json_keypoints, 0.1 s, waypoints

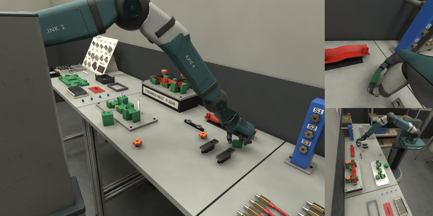R -114 -695 14, 26 -22 -94, -66 -75 0, 24, tips 15 20 124, 15 74 126, 6 44 74. Base. Camera -526 -104 445, 78 -47 -42, -51 -86 3
{"arm": {"points": [-145.8, -668.2, 126.9, -100.0, -678.6, 14.4, -128.9, -711.6, 14.2], "thumb": [15.2, 20.0, 124.4], "index": [15.5, 73.9, 125.5], "middle": [6.1, 43.9, 73.5]}, "base": [0.0, 0.0, 0.000]}

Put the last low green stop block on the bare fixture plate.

{"arm": {"points": [-146.3, -667.6, 126.3, -107.2, -685.8, 13.7, -122.4, -703.2, 13.6], "thumb": [14.5, 25.4, 124.1], "index": [15.4, 64.9, 125.1], "middle": [6.1, 43.9, 74.9]}, "base": [-0.5, 0.0, 0.000]}
